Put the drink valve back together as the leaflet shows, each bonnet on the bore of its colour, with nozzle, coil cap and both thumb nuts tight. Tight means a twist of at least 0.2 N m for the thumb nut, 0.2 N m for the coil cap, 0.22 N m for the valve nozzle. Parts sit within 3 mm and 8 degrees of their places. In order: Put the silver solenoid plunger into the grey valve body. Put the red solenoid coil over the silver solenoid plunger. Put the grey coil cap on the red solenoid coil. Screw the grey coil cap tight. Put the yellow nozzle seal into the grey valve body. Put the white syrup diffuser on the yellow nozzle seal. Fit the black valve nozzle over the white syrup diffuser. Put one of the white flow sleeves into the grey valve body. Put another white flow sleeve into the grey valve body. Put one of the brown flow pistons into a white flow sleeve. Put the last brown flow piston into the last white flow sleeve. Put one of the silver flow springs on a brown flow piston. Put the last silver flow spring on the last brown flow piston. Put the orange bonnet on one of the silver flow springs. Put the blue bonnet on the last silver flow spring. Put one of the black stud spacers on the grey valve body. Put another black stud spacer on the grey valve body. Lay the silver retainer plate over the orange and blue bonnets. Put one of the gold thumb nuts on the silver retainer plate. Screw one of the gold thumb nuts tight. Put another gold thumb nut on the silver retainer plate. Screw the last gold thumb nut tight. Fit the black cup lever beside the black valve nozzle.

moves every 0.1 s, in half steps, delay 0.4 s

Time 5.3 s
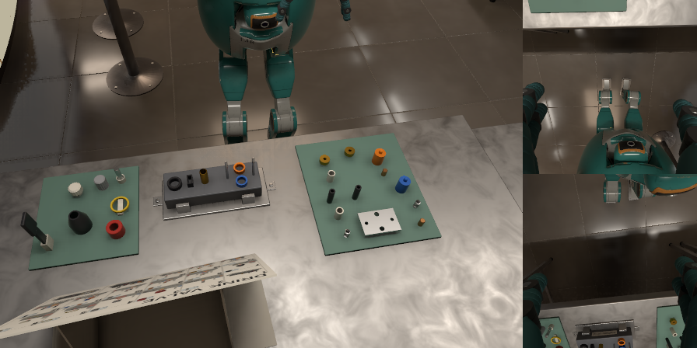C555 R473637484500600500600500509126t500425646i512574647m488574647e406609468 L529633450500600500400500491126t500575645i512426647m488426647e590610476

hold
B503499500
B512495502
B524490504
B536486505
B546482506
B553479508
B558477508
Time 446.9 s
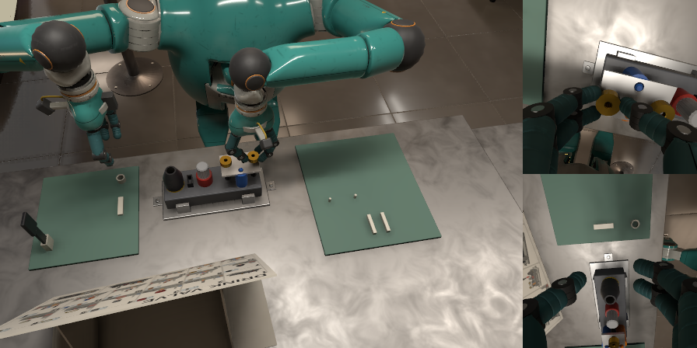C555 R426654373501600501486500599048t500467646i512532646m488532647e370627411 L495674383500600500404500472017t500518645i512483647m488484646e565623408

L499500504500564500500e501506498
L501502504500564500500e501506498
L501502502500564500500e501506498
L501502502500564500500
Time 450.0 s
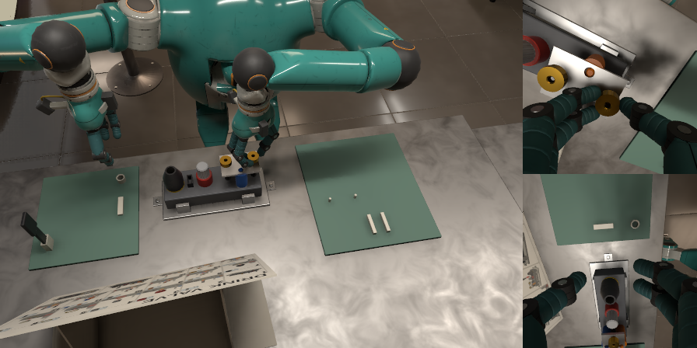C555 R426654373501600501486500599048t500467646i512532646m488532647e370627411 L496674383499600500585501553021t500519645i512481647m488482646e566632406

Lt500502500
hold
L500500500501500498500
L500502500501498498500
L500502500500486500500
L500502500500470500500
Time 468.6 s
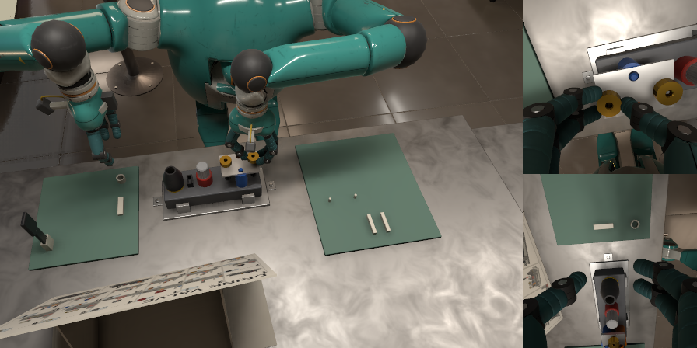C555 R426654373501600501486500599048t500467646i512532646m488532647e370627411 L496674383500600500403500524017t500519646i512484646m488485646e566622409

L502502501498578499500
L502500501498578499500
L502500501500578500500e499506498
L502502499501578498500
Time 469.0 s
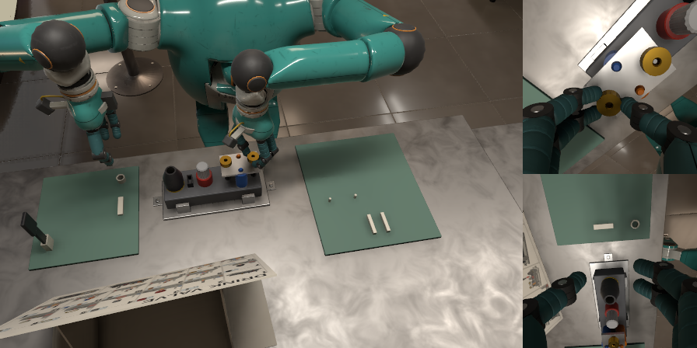C555 R426654373501600500486500599048t500467646i512532646m488532647e370627411 L496674383500600500432499574017t500518646i512484646m488485646e566626407

L502502499501578498500
L502502499500578500500
L502500499500578500500
L502500501500578500500
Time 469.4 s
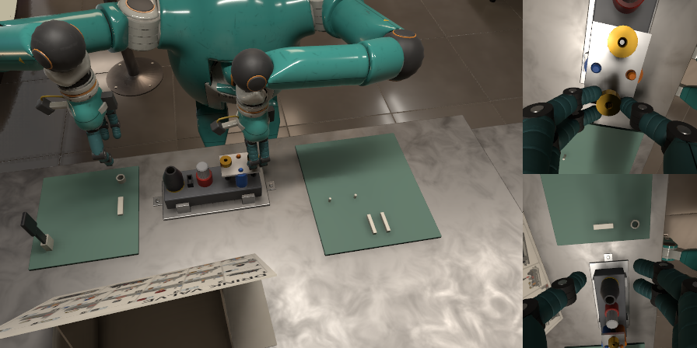C555 R426654373501600500486500599048t500467646i512532646m488532647e370626411 L496674383500600500477500597017t500518646i512484646m488485646e566627407

L500502500500578500500
L501502498500576500500
L501500498500570500500e500502500
Re500502500 L501502498500560500500
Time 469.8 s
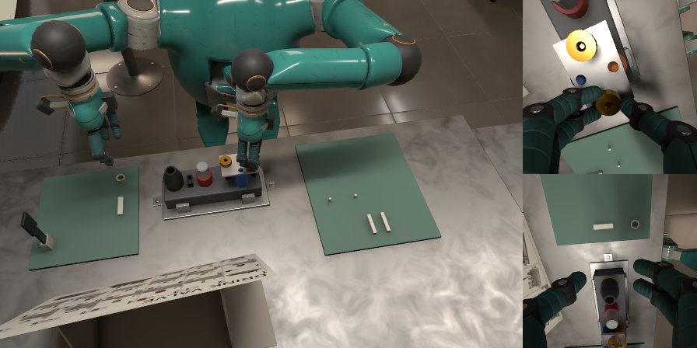C555 R426654373501600501486500599048t500467646i512532646m488532647e370626411 L496674383500600500542500591017t500518645i512483646m488484646e566631406

L500502500500544500500
L500500500500526500500
L500500500500512500500
hold
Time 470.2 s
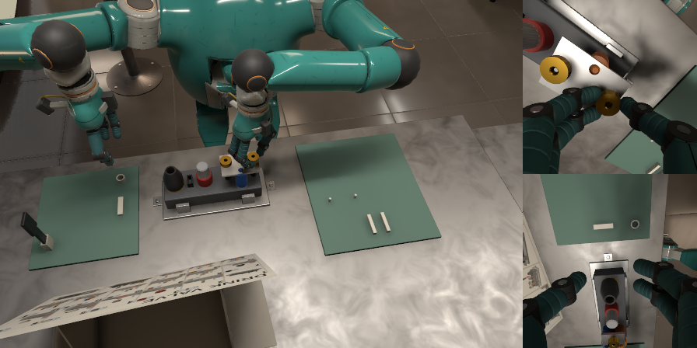C555 R426654373501600500486500599048t500467646i512532646m488532647e369626412 L496674383500600500578500562017t500518646i512483646m488484647e565632406

hold
Lt500493497i500505499m500505498
Lt500498500i500502500m500502500
Lt500501500i500499500m500499500
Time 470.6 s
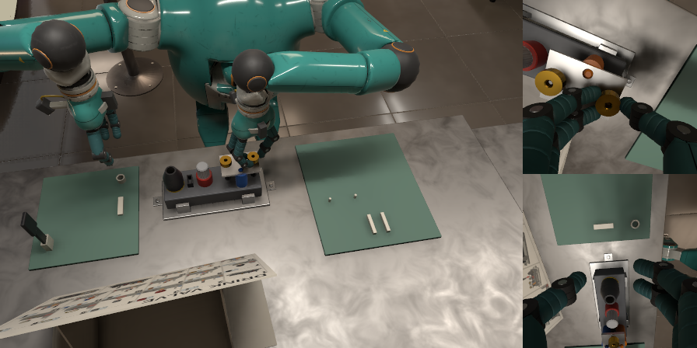C555 R426654373501600500486500599048t500467646i512532646m488532647e370626411 L496674383500600500588500548017t500518645i512483646m488484646e565633405

Lt500502500i500498500m500498500
Lt500503500i500497500m500497500
Lt500503500i500496500m500497500
Li500498500
Lt500502500m500497500
Li500499500m500498500
L500498500
L499496502501498498500
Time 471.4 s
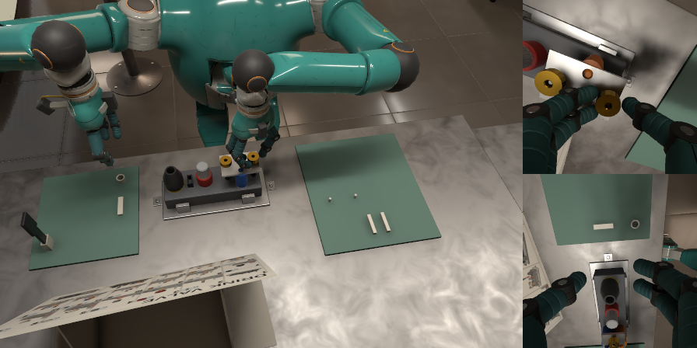C555 R426654373501600501486500599048t500467646i512532646m488532647e370627411 L496675383500600500588500548026t500522646i512479647m488479647e565633405

L499496502501486498500
L499500502500470500500
L500500500500442500500e503484503
L500500500500414500500
L498498501500402500500
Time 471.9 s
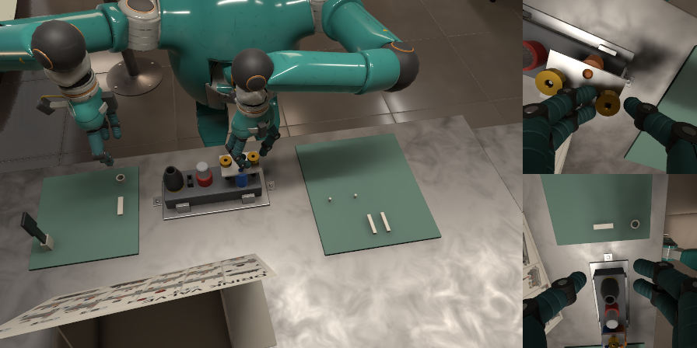C555 R426654373501600501486500599048t500467646i512532646m488532647e370627411 L496674383501600500587500550028t500523646i512478647m488478647e565633405

L498498501500402500500
L500500500500400500500
L500500500500400500500
L500500500500400500500
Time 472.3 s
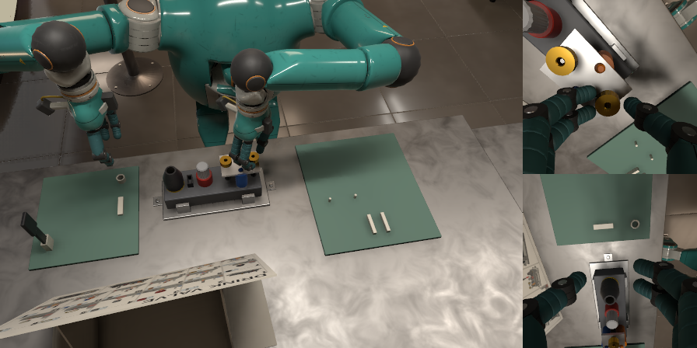C555 R426654373501600500486500599048t500467646i512532646m488532647e370627411 L496674383501600500544499590028t500523646i512478647m488478647e565630406

L498500499500400500500e502478507
L498500499500400500500
L498500499498400499500
L500504500500400500500
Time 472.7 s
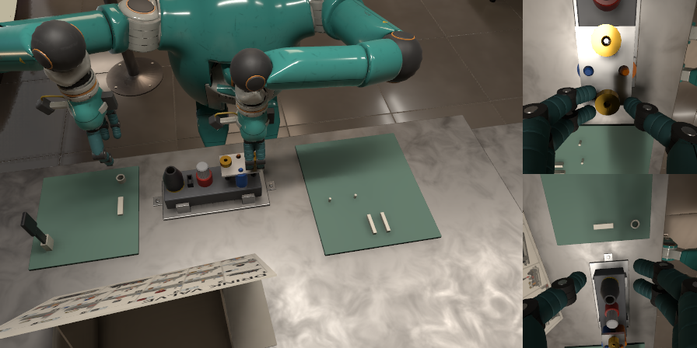C555 R426654373501600500486500599048t500467646i512532646m488532647e370627411 L496674383500600501472499596028t500523646i512478647m488478647e565627407

L501498498500402500500
L501500498500400500500
L499500498500400500500e500478508
L501500498500400500500
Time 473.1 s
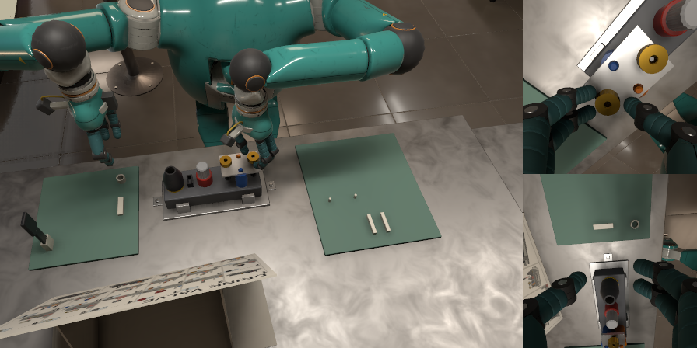C555 R426654373501600501486500599048t500467646i512532646m488532647e369626412 L495674383500600500419500559028t500523646i512478647m488478647e565624408

L500498500500400500500
L500500500500402500500
L500500500500402500500
L501500498500400500500
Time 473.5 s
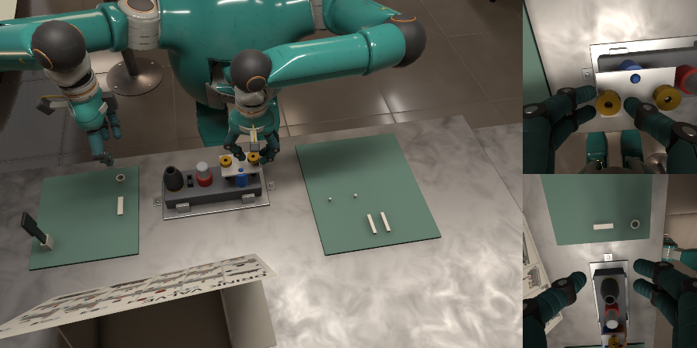C555 R426654373501600501486500599048t500467646i512532646m488532647e370626411 L495674383500600501402500479028t500523646i512478647m488478647e565619409

L501500498500400500500e495476509
L502500499500400500500e495474511
L502500501500400500500e495476511
L502500501500400500500
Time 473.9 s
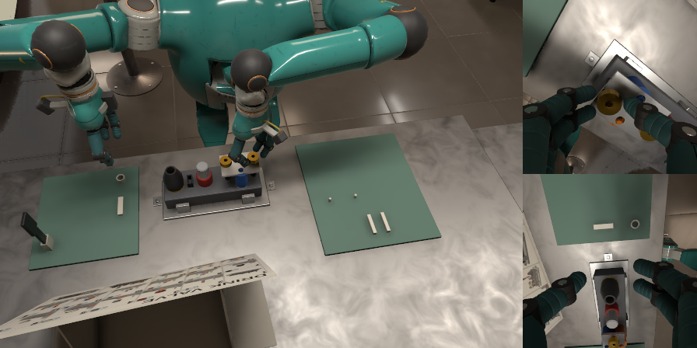C555 R426654373501600500486500599048t500467646i512532646m488532647e370626411 L495674382499600500442500418028t500523646i512478647m488478647e565616411

L500498500500400500500
L500500500500400500500
L502500501500400500500
L502500501500400500500
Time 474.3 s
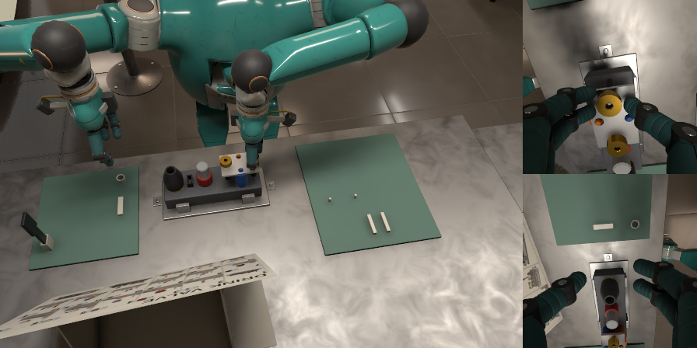C555 R426654373501600501486500599048t500467646i512532646m488532647e370627411 L496674382500600500504500400028t500523646i512478647m488478647e564612413

L501500502500400500500e490472512
L499500502500402500500e488472513
L499502502500406500500e488476513
L502504501500428500500
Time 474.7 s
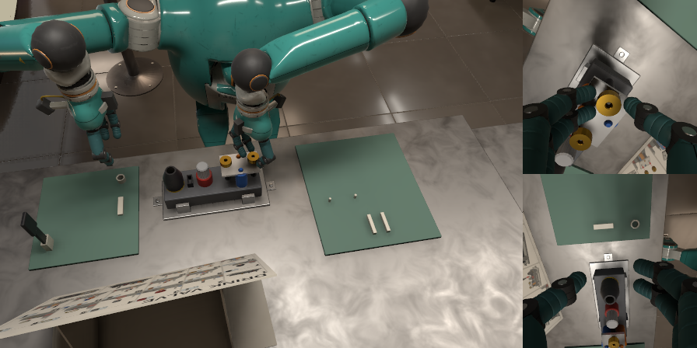C555 R426654373501600500486500599048t500467646i512532646m488532647e370627411 L496674382500600500571500430028t500523646i512478647m488478647e563608415

L500498500500456500500
L499500502502478501500
hold
hold
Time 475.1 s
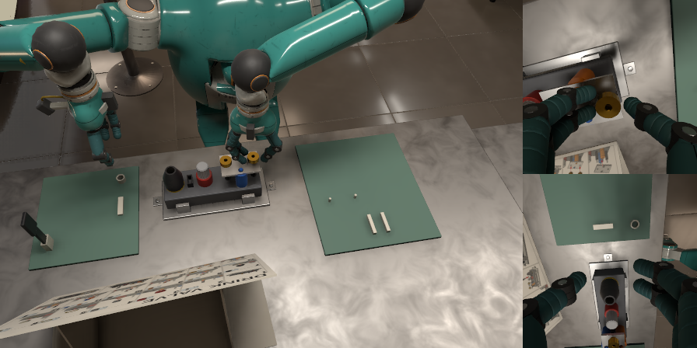C555 R426654373501600501486500599048t500467646i512532646m488532647e370627411 L496675383500600500600500493028t500523646i512478647m488478647e561602417

Lt500495500i500504500m500505500
Li500505500
Lt500494500i500505500m500505500
Lt500497500i500505500
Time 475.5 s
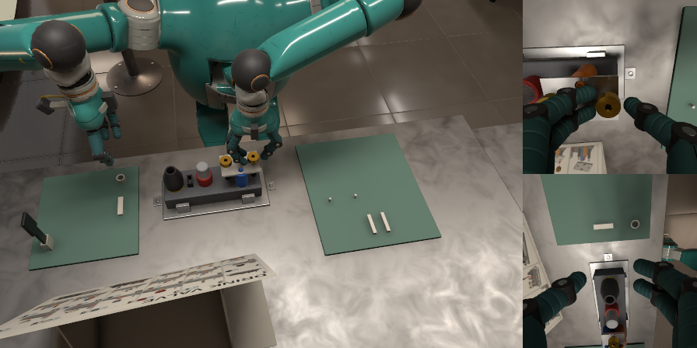C555 R426654373501600500486500599048t500467646i512532646m488532647e370626411 L496674383500600500600500508028t500523646i512478647m488478647e560601418

L500500500500502500500t500500499i500505500m500501499
L500500500500508500500t500498499i500501500m500502499
L502500499500516500500t500494498i500502499m500505499
L502500499500530500500t500490497i500504498m500507498
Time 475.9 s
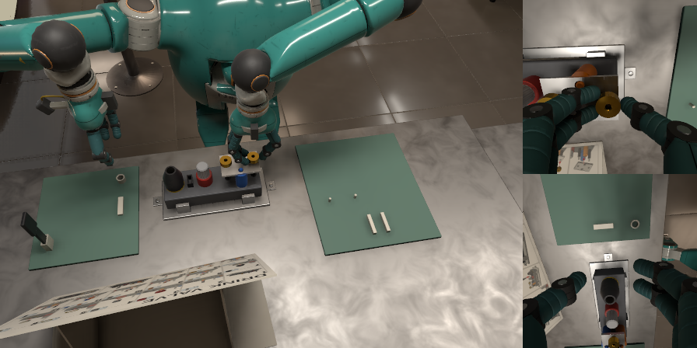C555 R426654373501600500486500599048t500467646i512532646m488532647e370626411 L496674383500600500600500507020t500519646i512483647m488482647e560601418

L500500500500544500500i500506498
L500500500500556500500
L500500500500564500500i500506498
L500500500500568500500
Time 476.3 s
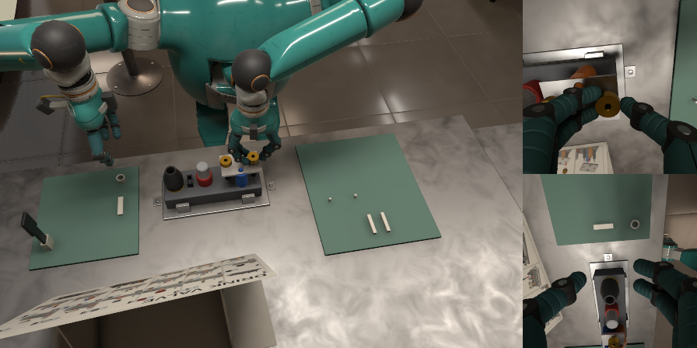C555 R426654373501600501486500599048t500467646i512532646m488532647e370626411 L496674383500600500600500498018t500518646i512483647m488482647e561602418

L500500500500568500500m500507498
L500500500500568500500t500491497i500507498
L500500500500568500500e506510495
L502500501500568500500m500508498
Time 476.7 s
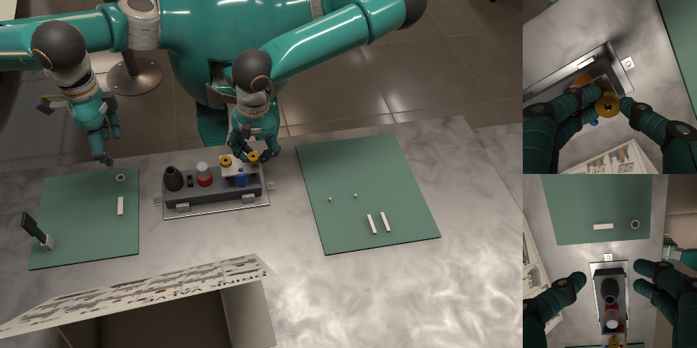C555 R426654373501600501486500599048t500467646i512532646m488532647e370626411 L496674383500600500587500451017t500517646i512484647m488483647e562606416

L502500501500568500500
L500500500500568500500t500490496i500507497m500508497
L501500498500568500500
L502500501500568500500
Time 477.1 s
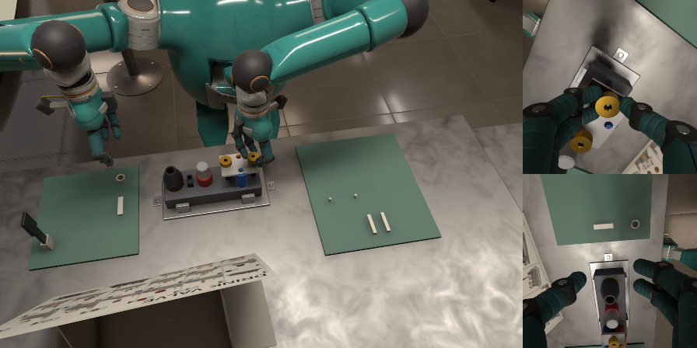C555 R426654373501600500486500599048t500467646i512532646m488532647e370626411 L496674382500600500552500414017t500517646i512484647m488483647e564609414

L502500501500566500500
L502500501500566500500
L502500499500568500500e501508496
L502500499500568500500
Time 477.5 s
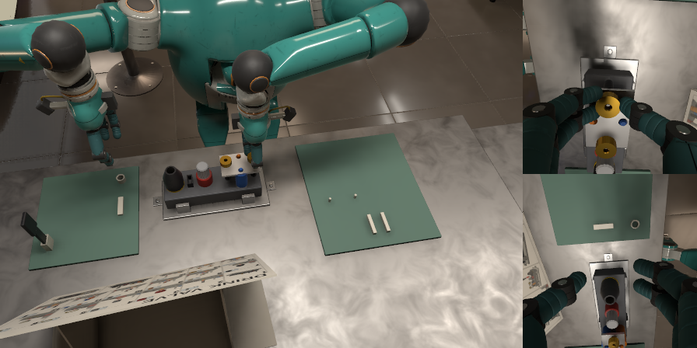C555 R426654373501600501486500599048t500467646i512532646m488532647e370626411 L496674382500600500510500400017t500517645i512485646m488483647e564611413

L502500501500568500500
L502500499500568500500
L501500498500568500500
L501500498498568499500
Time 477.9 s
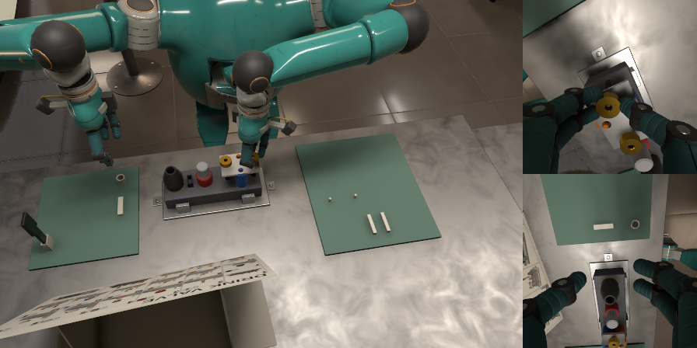C555 R426654373501600500486500599048t500467646i512532646m488532647e369626412 L496674382499600500454500411017t500518646i512485646m488483647e565615411

L502500499498568499500
L502500499500568500500
L502500499501568498500e499506498
L502500499500566500500
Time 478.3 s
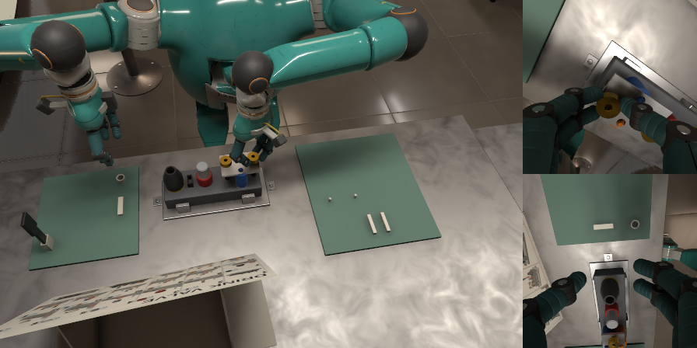C555 R426654373501600500486500599048t500467646i512532646m488532647e369626411 L496675382499600500420500440017t500518646i512485646m488483646e565618410

L502500499500566500500
L502500499500568500500
L502500499498568499500
L502500499498568499500
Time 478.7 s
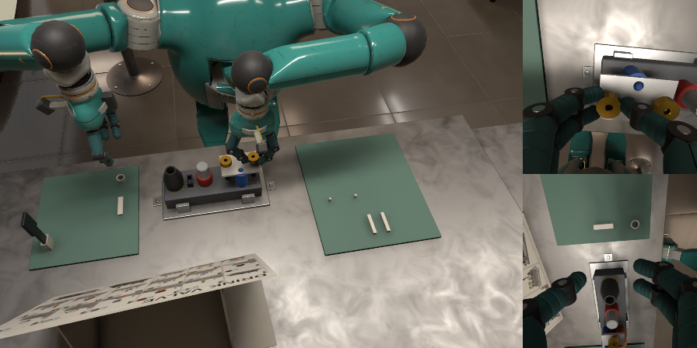C555 R426654373501600501486500599048t500467646i512532646m488532647e369626411 L496675382500600500401500486017t500518646i512485646m488484646e565620409

L502500499500568500500
L502500499501566498500
L502500499500568500500e499506498
L502500499500568500500e501506498
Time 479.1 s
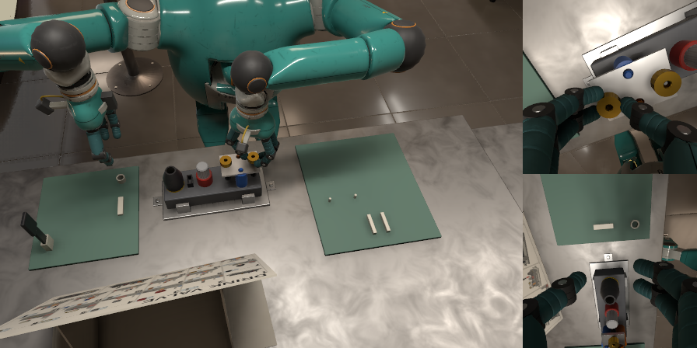C555 R426654373501600500486500599048t500467646i512532646m488532647e370626411 L495675382499600500407499536017t500518646i512485646m488484646e566623408

L502500499498568499500e499506498
L502500499498568499500
L502500499500566500500
L502498499500566500500
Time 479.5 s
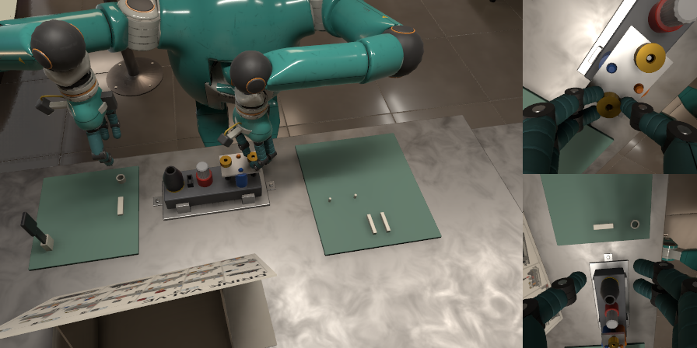C555 R426654373501600500486500599048t500467646i512532646m488532647e370626411 L495675382500600501436499577017t500518646i512485646m488484646e565625407

L502498499500568500500
L502500499500568500500
L502500499498568499500
L502498499498568499500
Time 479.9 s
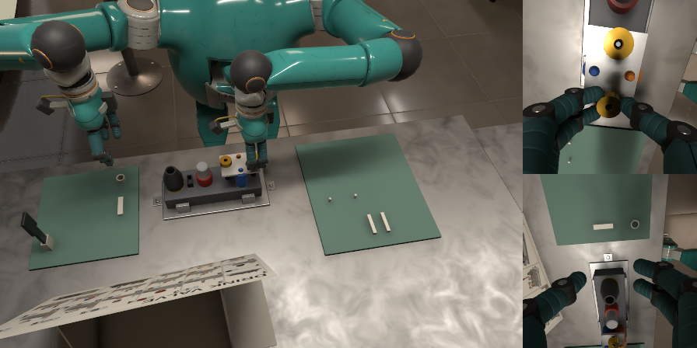C555 R426654373501600501486500599048t500467646i512532646m488532647e369626412 L495675383500600501482499598017t500518646i512485646m488484646e565627407

L502498499500568500500
L501500498500566500500e500500500
L501500498500566500500
L502498499500560500500
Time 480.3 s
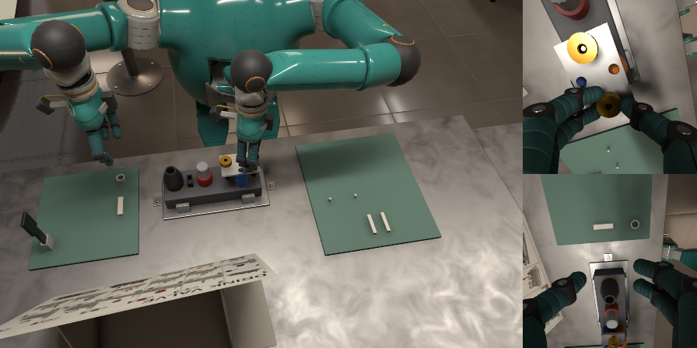C555 R426654373501600500486500599048t500467646i512532646m488532647e369626412 L495675383500600500533500595017t500518646i512485646m488484646e565630406

L502498499500552500500
L501500498498538499500
L501500498498522499500
L501498498500510500500
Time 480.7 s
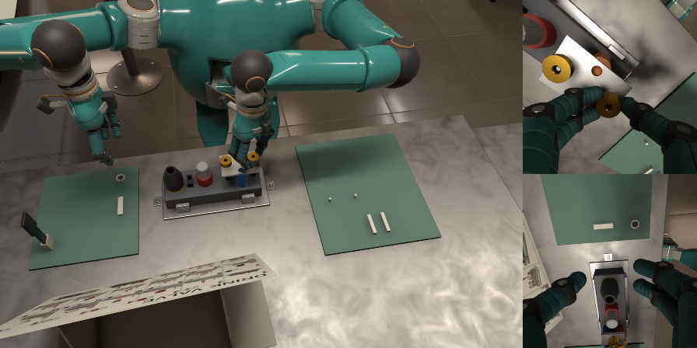C555 R426654373501600500486500599048t500467646i512532646m488532647e369626412 L496675383500600500577500564017t500518645i512485646m488484646e565632406

hold
hold
Lt500492498i500505499m500505499
Lt500497499i500502499m500502499
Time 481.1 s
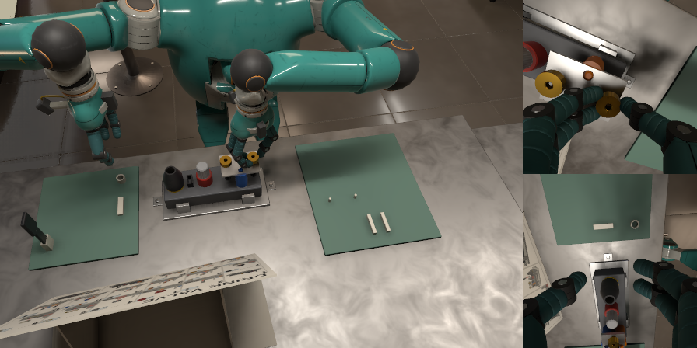C555 R426654373501600500486500599048t500467646i512532646m488532647e369626412 L496675383500600500588500547017t500518645i512485646m488483646e565632405

Lt500501500i500499500m500499500
Lt500502500i500498500m500498500
Lt500503500i500497500m500497500
L500500500t500503500i500497500m500497500
hold
Li500498500m500498500
Li500498500
hold
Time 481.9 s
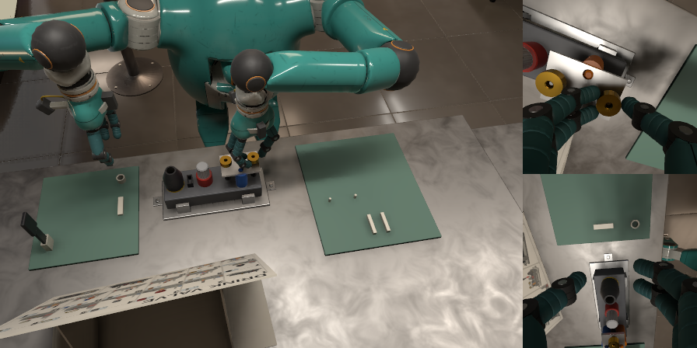C555 R426654373501600501486500599048t500467646i512532646m488532647e369626412 L496674383500600500588500547025t500522646i512481646m488480647e565632405

hold
L500498500i500499500
L500496500500498500500
L500496500499488502500
L500500500499470502500
L500500500500442500500
L499500502501418498500
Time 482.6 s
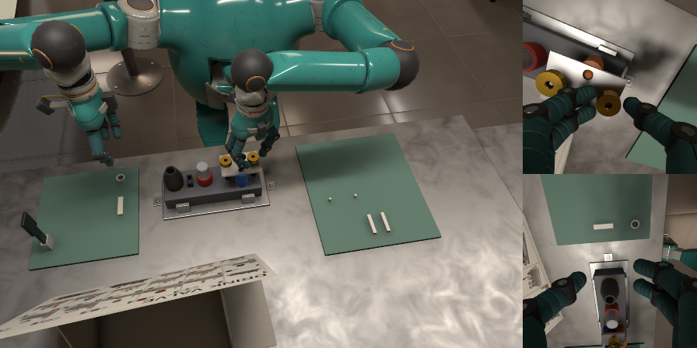C555 R426654373501600501486500599048t500467646i512532646m488532647e369626412 L496674383500600500588500548027t500522646i512478646m488478647e565632405

L498500501500406500500
L498500499500404500500e501482504
L500500500500404500500
L500500500500404500500
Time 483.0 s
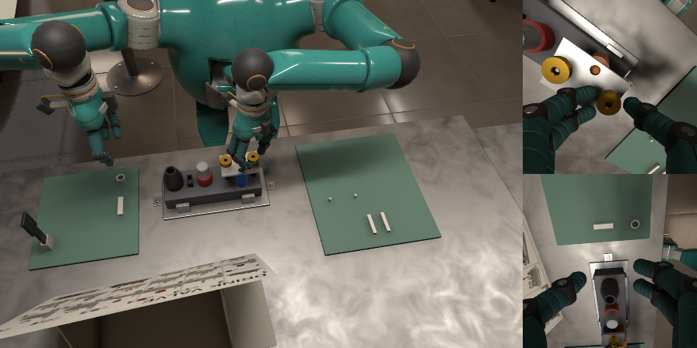C555 R426654373501600501486500599048t500467646i512532646m488532647e369626412 L496674383500600500562500578028t500522646i512478646m488478647e565631406

L498500499500404500500
L498498499500404500500
L498500499500404500500e500480506
L498500499500404500500
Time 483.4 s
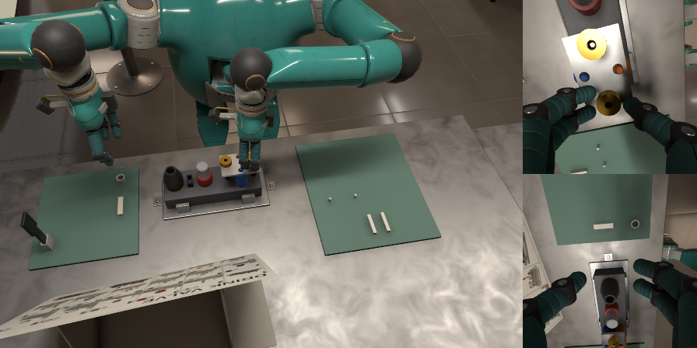C555 R426654373501600501486500599048t500467646i512532646m488532647e369626412 L496674383500600500495500600028t500522646i512478646m488478647e565628407

L498500499500404500500
L501500498500404500500
L501500498500404500500
L500500500500404500500
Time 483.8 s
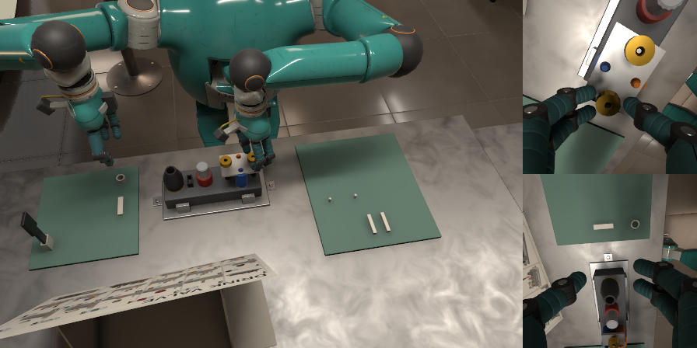C555 R426654373501600501486500599048t500467646i512532646m488532647e369626412 L495674383500600500430500571028t500522646i512478646m488478647e565624408

L500500500500404500500e498478508
L500500500500404500500
L501498498500404500500
L501500498500404500500
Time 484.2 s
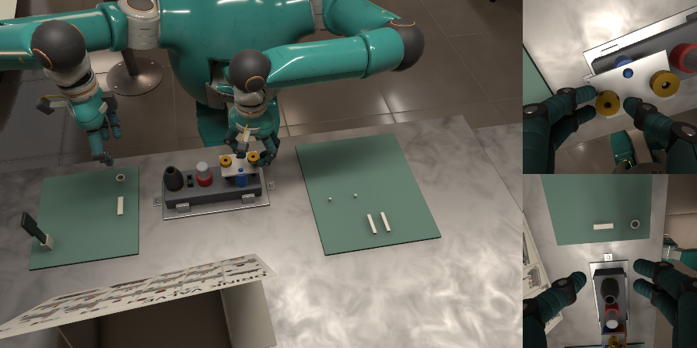C555 R426654373501600500486500599048t500467646i512532646m488532647e369626412 L495674383500600501400500508028t500522646i512478646m488478647e565622408

L501500498500404500500
L502500501500404500500
L502500501500404500500e497476510
L502500501501404498500
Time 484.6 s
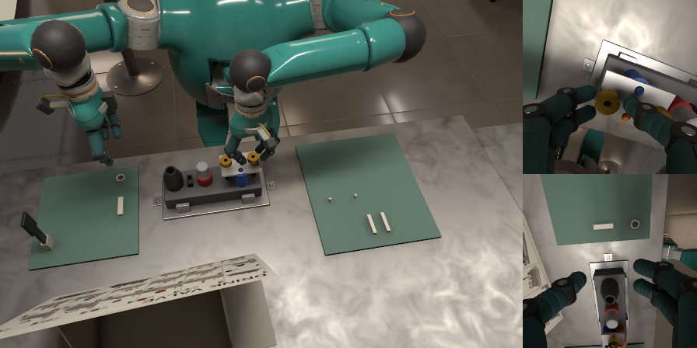C555 R426654373501600500486500599048t500467646i512532646m488532647e370626411 L495674382500600500420500440028t500522646i512478646m488478647e565617410

L501500498500404500500
L500502500500404500500
L502502501500404500500
L502502501500408500500e495476511
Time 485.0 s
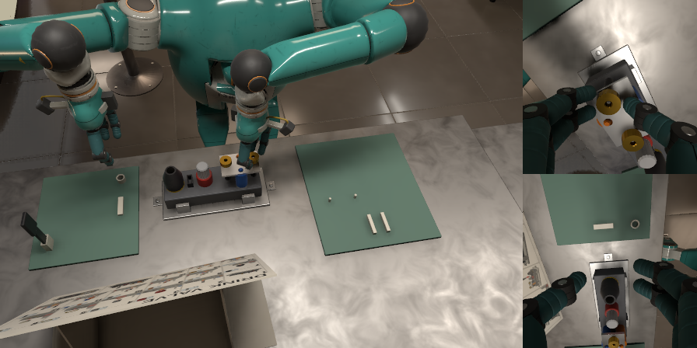C555 R426654373501600500486500599048t500467646i512532646m488532647e370626411 L496674382500600500480500402028t500522646i512478646m488478647e564613412

L500502500500430500500
L500500500500458500500
L500502500500480500500
hold
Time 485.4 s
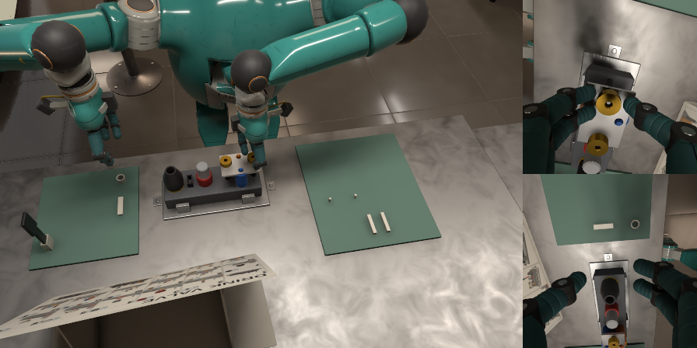C555 R426654373501600501486500599048t500467646i512532646m488532647e370626411 L496674382500600500541500409028t500522646i512478646m488478647e564610413

hold
L500500500500500500500
Lt500495500i500504500m500505500
Lt500494500i500505500
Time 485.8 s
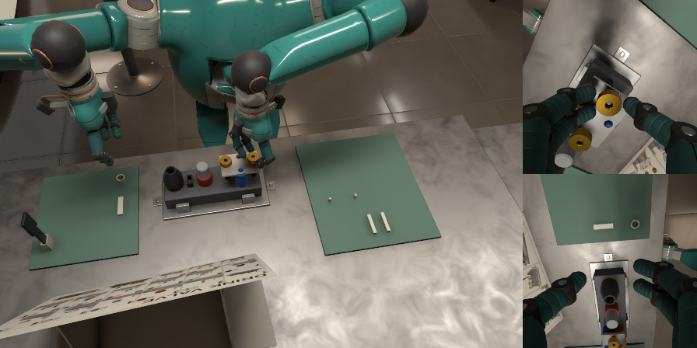C555 R426654373501600501486500599048t500467646i512532646m488532647e369626412 L496675382500600500565500424028t500522646i512478646m488478647e563607414

Lt500494500m500505500
Lt500499499i500505500m500505500
Lt500498499i500501500m500501500
L500500500500504500500t500490496i500506498m500506498
L500500500500508500500t500481492i500511495m500511495
L500500500500514500500t500476489i500516493m500516493
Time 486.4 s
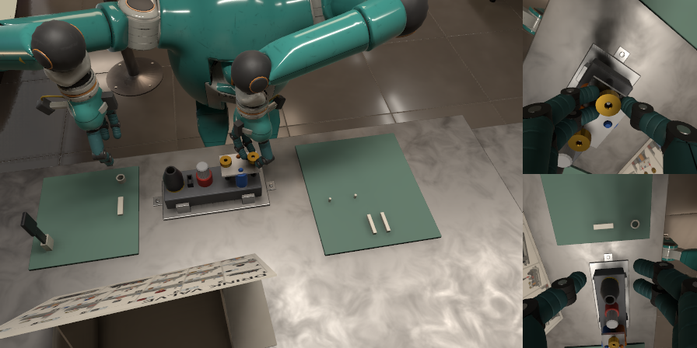C555 R426654373501600501486500599048t500467646i512532646m488532647e369626412 L496675382500600500565500424020t500519646i512482647m488482647e563607414

L499498502500522500500t500478490
L499498502500528500500
L499498502500530500500
L499498502500532500500
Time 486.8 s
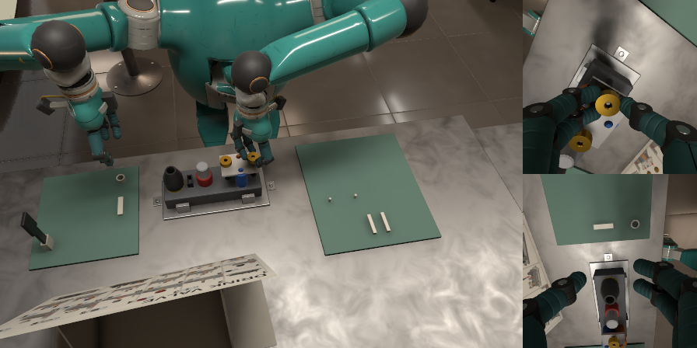C555 R426654373501600501486500599048t500467646i512532646m488532647e369626412 L496675382500600500562500421016t500517645i512483646m488484646e563608414

L499498502500532500500
L499498502500532500500
L499498502500532500500
L499498502500534500500
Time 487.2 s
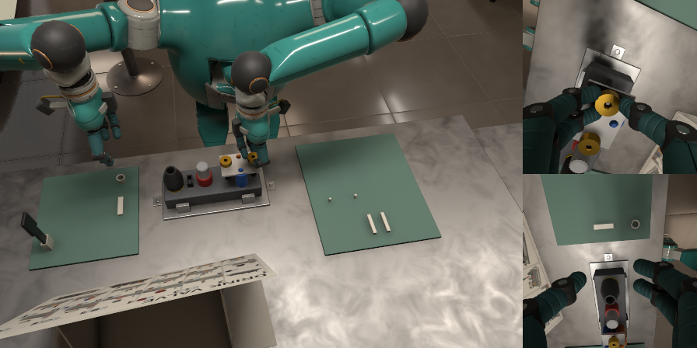C555 R426654373501600501486500599048t500467646i512532646m488532647e369626412 L496675382500600500542500409016t500516645i512483646m488485646e563610413

L501498502500534500500
L501498502500532500500
L499498502500532500500
L499498502500532500500
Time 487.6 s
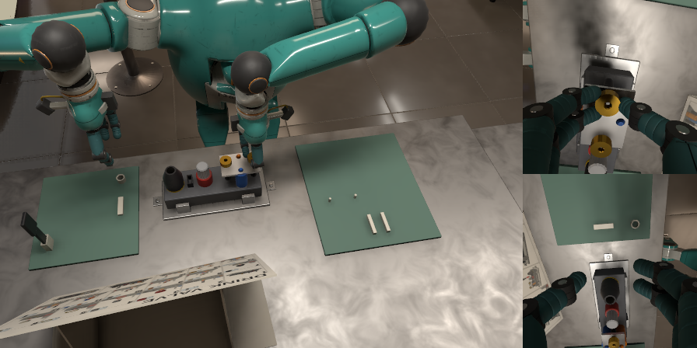C555 R426654373501600501486500599048t500467646i512532646m488532647e369626412 L496675382500600500519500402015t500516645i512483646m488485646e564611413

L501498502500532500500
L501498502500532500500
L501498502500532500500
L501498502500532500500
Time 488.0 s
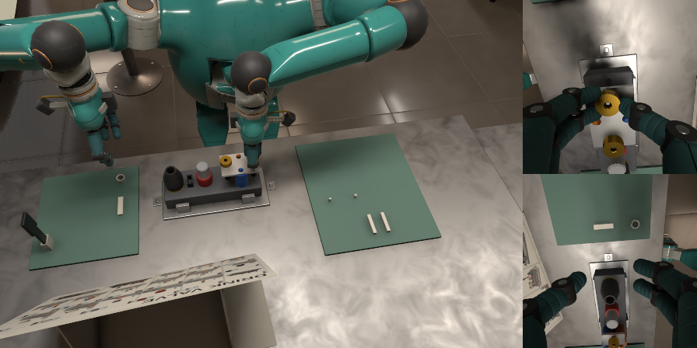C555 R426654373501600501486500599048t500467646i512532646m488532647e369626412 L495675382500600500495500400015t500516645i512483646m488485646e564613412

L501498502500532500500e498500499
L501498502501532498500
L501498502501532498500
L501498502500532500500
